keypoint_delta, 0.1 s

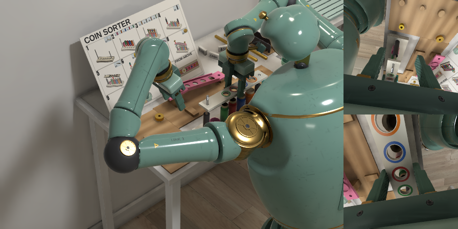R 191 1103 1432, 0 100 1, 64 1 -77, 43. L 1 1023 1276, 27 94 22, -64 0 77, 55. Base. Camera 1241, 0 64 76, 100 0 0

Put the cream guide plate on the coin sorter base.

R500505499504501496497501505 L500500500 B500500500
